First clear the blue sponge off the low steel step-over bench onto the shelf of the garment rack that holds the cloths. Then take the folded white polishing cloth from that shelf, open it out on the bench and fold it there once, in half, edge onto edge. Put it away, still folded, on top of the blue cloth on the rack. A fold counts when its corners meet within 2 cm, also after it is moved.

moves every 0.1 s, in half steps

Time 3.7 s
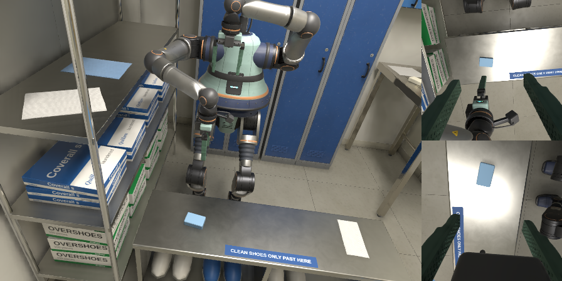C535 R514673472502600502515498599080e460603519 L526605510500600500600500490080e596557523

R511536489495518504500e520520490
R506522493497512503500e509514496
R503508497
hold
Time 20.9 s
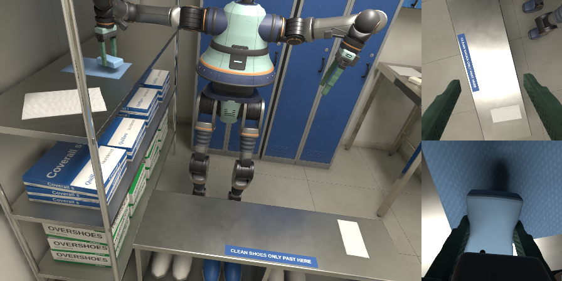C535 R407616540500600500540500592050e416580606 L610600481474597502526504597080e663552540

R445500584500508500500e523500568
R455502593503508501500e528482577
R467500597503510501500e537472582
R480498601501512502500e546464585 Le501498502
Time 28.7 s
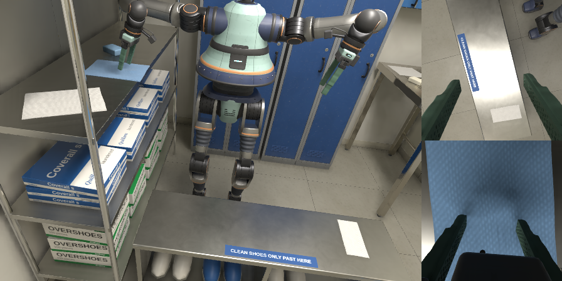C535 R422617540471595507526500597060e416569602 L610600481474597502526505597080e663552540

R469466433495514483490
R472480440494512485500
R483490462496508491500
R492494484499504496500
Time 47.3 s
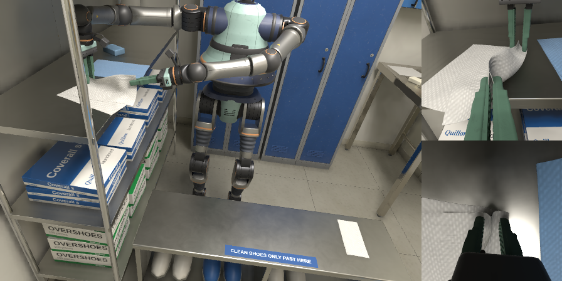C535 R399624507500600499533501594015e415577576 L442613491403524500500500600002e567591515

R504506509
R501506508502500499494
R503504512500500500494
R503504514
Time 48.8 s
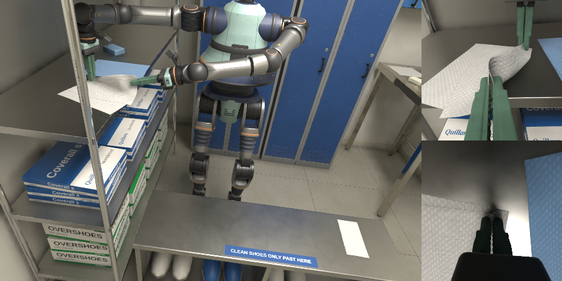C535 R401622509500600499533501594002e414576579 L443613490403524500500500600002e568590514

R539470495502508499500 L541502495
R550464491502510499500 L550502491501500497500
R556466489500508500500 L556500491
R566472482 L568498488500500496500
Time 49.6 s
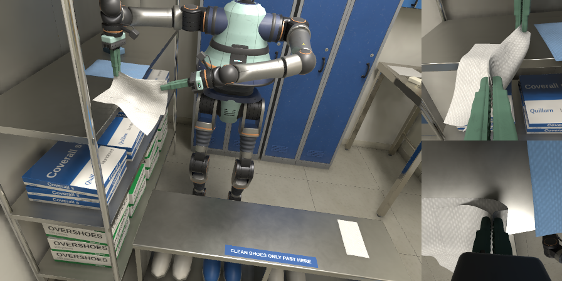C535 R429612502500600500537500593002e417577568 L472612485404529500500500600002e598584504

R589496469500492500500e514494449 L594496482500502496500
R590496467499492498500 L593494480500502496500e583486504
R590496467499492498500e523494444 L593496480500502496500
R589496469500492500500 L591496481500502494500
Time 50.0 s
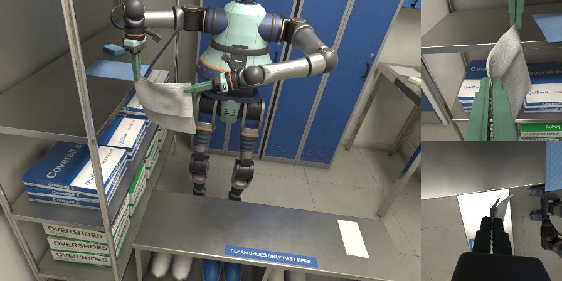C535 R449611494500600500531500595002e421575556 L493611480405532501501500600002e617582505

R589496469499492498500 L592496483500502494500
R589498469499490498500 L593498485500502494500
R589498469500488500500 L594498487500502494500
R589500469500486500500e541450451 L593498489500502494500e540498514
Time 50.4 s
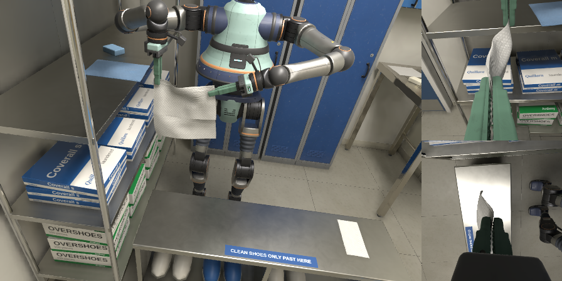C535 R469611488500600500523500597002e429575542 L514611477407536502502500600002e633580510

R589500469499486498500e541448456 L593498491502502493500
R589496469499486498500e551474450 L596498492501502491500
R591500468500486500500 L596498492499502492500
R590498467500486500500 L593500491499502492500
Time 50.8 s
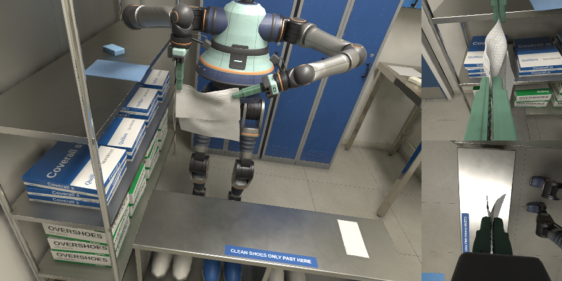C535 R489610481499600500513500599002e441567531 L535610475409542503503500600002e646579517

R593498468499486498500 L593500491500502494500
R591498468499486498500 L591500492502502493500
R591500468499486498500 L591500492501502491500
R587500470498486501500 L587498491499502492500
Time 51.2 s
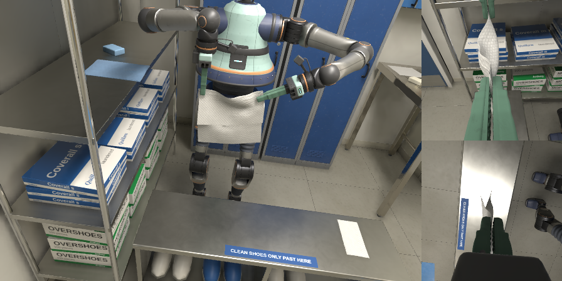C535 R509610474500600501502499600002e458566521 L555610473412547504504500600002e656578525

R578498474498488501500 L577500493500502494500e525488525
R555498482499492498500 L554500496500502496500
R529500491499496498500 L529500497
R509500496 L510500498
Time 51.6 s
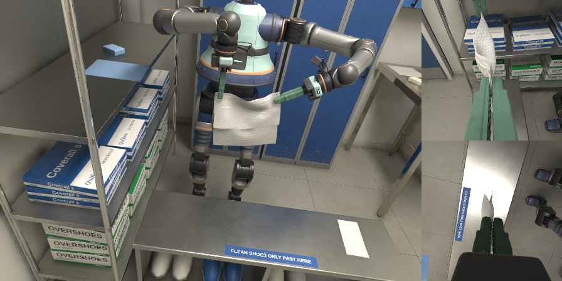C535 R522610470500600501495499600002e470565517 L568610472413550505506500600002e659576529

R501500497
hold
hold
hold
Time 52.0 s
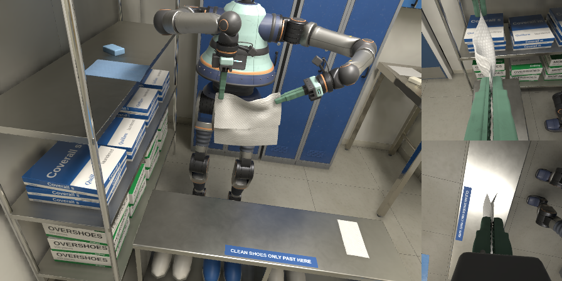C535 R522610470500600500495500600002e470565516 L568610472413550505506500600002e659576529

L501500502
hold
L500500500
hold
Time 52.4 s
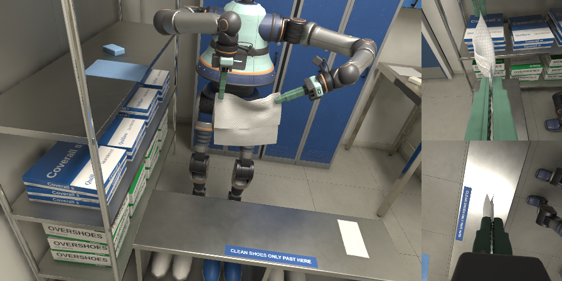C535 R522610470500600500495500600002e470565517 L568610472413550505505500600002e660576529

hold
hold
hold
hold
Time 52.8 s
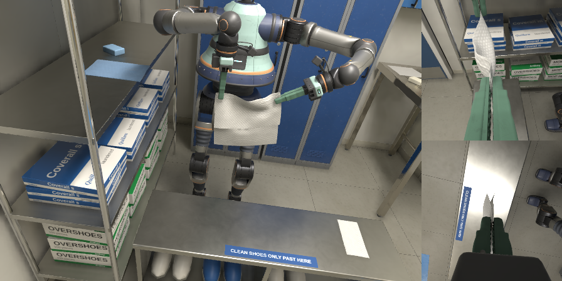C535 R522610470500600500495500600002e470565517 L568610472413550505505500600002e660576529

R500502500 L500502500
R500508500e500506500 L500508500e500506500
R500514500e500514500 L500514500e500514500
R500520500e500520500 L500520500e500522500
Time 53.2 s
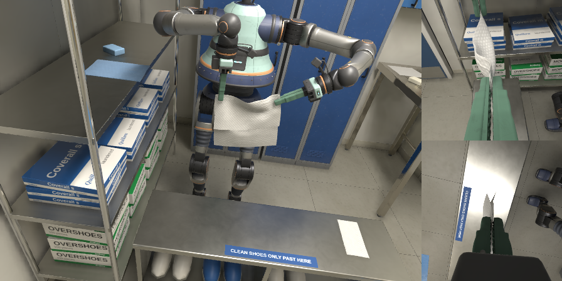C535 R522612470500600500495500600002e470567517 L568612472413550505505500600002e660578529

R500526500e500526500 L500526500e500528500
R500532500e500532500 L500532500e500534500
R500538500e500538500 L500538500e500536500
R500544500e500542500 L500544500e500540500
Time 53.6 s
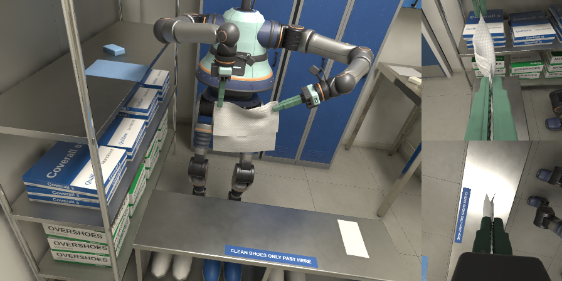C535 R522619470500600500495500600002e470574516 L568619472413550505505500600002e660585529

R500548500e500544500 L500548500e500544500
R500550500e500546500 L500550500e500546500
R500548500e500546500 L500548500e500546500
R500546500e500546500 L500546500e500546500
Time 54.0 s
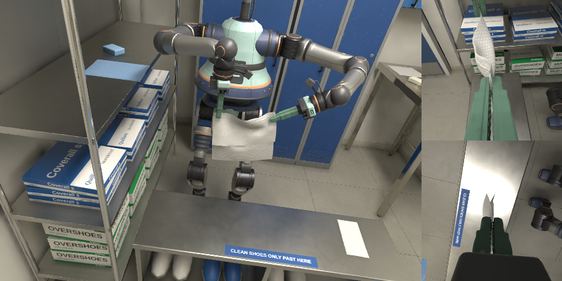C535 R522630470500600500495500600002e470584516 L568630472413550505506500600002e660595529

R500544500e500544500 L500542500e500544500
R500542500e500542500 L500542500e500542500
R500540500e500542500 L500542500e500542500
R500538500e500540500 L500538500e500540500
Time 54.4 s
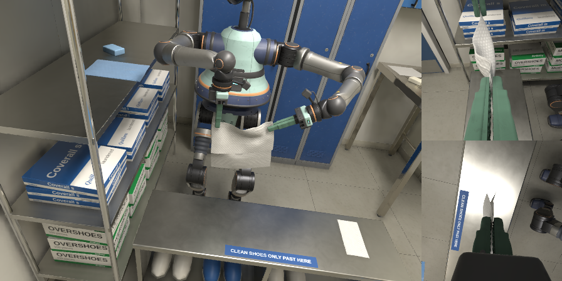C535 R522639470500600500495500600002e470594516 L568640472413550505505500600002e659605529

R501536502e500538500 L500536500e500538500
R501538502e500538500 L500540500e500538500
R500540500e500540500 L500540500e500540500
R499542498e500540500 L500540500e500542500
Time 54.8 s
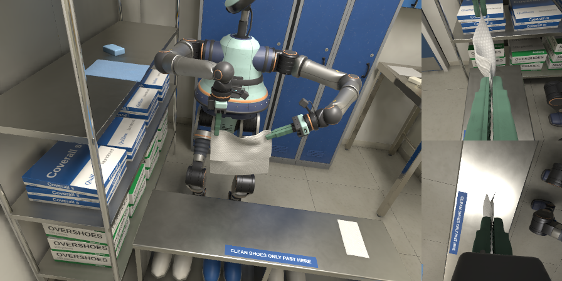C535 R522648470500600500495500600002e470602516 L568648472413550505505500600002e659614529

R500540500e500540500 L500540500e500540500
R500540500e500540500 L500540500e500538500
R500538500e500538500 L500538500e500538500
R500538500e500538500 L500538500e500538500
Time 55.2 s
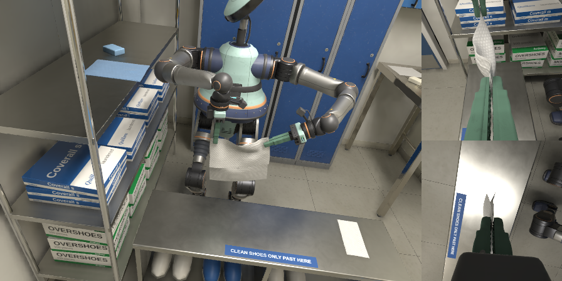C535 R522657470500600500495500600002e470611516 L568657472413550505505500600002e659622529

R500538500e500538500 L500538500e500538500
R500538500e500538500 L500538500e500538500
R500538500e500538500 L500538500e500540500
R500538500e500538500 L500538500e500540500
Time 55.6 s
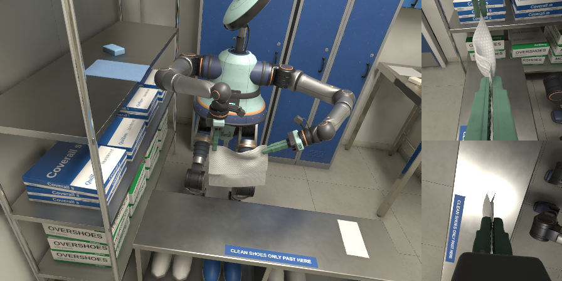C535 R522666470500600500495500600002e470620516 L568666472413550505505500600002e659631529

R500538500e500538500 L500538500e500538500
R500534500e500536500 L500536500e500536500
R500534500e500536500 L500534500e500534500
R500536500e500536500 L500536500e500534500
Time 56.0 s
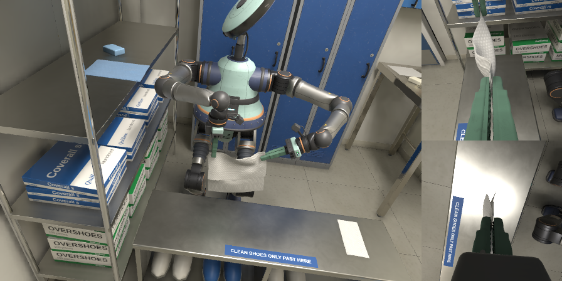C535 R522673470500600500495500600002e470628516 L568674472413550505505500600002e659639529

R500538500e500536500 L500538500e500536500
R500536500e500536500 L500536500e500536500
R500534500e500536500 L500534500e500536500
R500536500e500536500 L500534500e500536500
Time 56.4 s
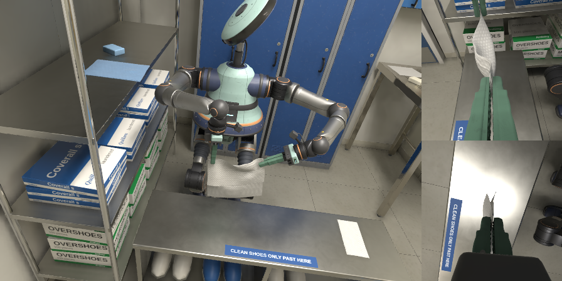C535 R522682470500600500495500600002e470636516 L568682472413550505505500600002e659647529

R500536500e500536500 L500536500e500536500
R500536500e500536500 L500536500e500536500
R500534500e500536500 L500536500e500536500
R500532500e500532500 L500532500e500532500
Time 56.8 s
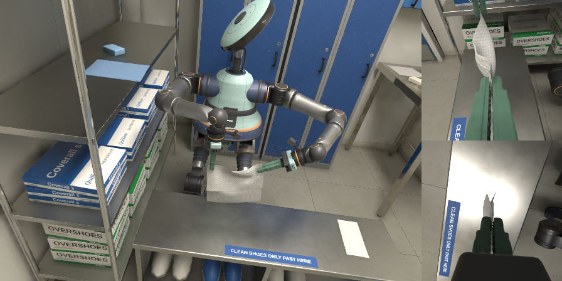C535 R522689470500600500495500600002e470644516 L568690472413550505505500600002e659655529

R500534500e500532500 L500532500e500532500
R500534500e500534500 L500534500e500534500
R500532500e500534500 L500534500e500534500
R500532500e500532500 L500534500e500534500
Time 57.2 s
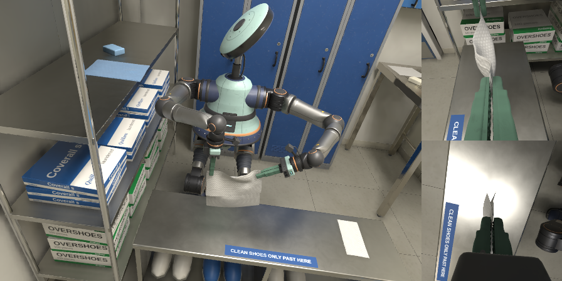C535 R522697470500600500495500600002e470651516 L568697472413550505505500600002e659662529

R500534500e500532500 L500534500e500534500
R500534500e500534500 L500534500e500532500
R500532500e500532500 L500532500e500532500
R500532500e500532500 L500530500e500532500
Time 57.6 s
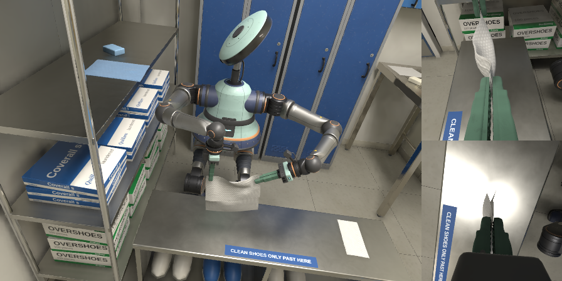C535 R522704470500600500495500600002e470658516 L568704472413550505505500600002e659670529

R500528500e500530500 L500528500e500530500
R500524500e502528499 L500524500e500528500
R500516500e503522501 L500518500e500524500
R500510500e501512502 L500510500e500514500
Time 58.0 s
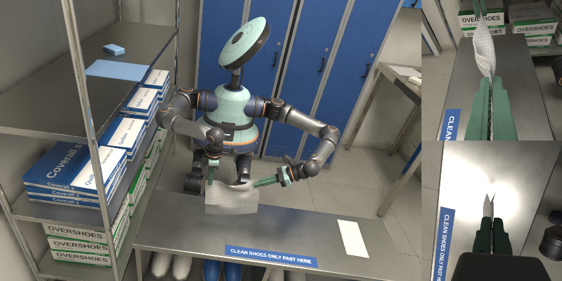C535 R522709470500600500495500600002e470664517 L568710472413550505506500600002e659676529

Re500506500 Le501506502
hold
hold
hold
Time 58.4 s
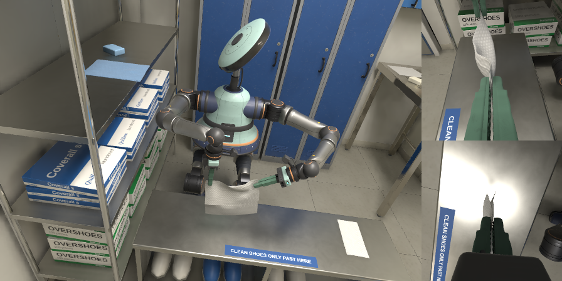C535 R522710470500600500495500600002e470665516 L568710472413550505505500600002e660676529

hold
R499504509 L501504508
R497508525500502500500 L499508520
R495514552500504500500 L495514543501500497500
